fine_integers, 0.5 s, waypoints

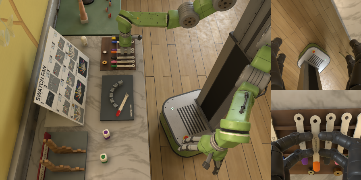R 454 -318 830, 1 -1 -100, 29 96 0, 8, tips 18 -12 131, 18 12 131, -18 12 131, -18 -12 131. L 387 396 1014, 16 -2 -99, 61 -79 11, 126, tips 18 74 147, 18 -74 147, -18 -74 147, -18 74 147. Base. Camera 704 535 1898, -18 -48 -86, -95 32 2
45358,-31849,82982,4518,30947,-51,822,1842,-1187,13070,1842,1235,13087,-1842,1230,13095,-1842,-1213,13088,38672,39638,101450,28952,9991,2278,12610,1842,7402,14657,1842,-7409,14653,-1842,-7409,14653,-1842,7410,14653,0,0,0

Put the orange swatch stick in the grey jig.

48287,-24635,87980,1027,28976,-105,0,1842,-484,12611,1842,50,12425,-1842,35,12431,-1842,-15,12392,38603,39659,101468,28944,9989,2281,12610,1842,7402,14656,1842,-7410,14652,-1842,-7410,14652,-1842,7410,14652,-1,-1,0
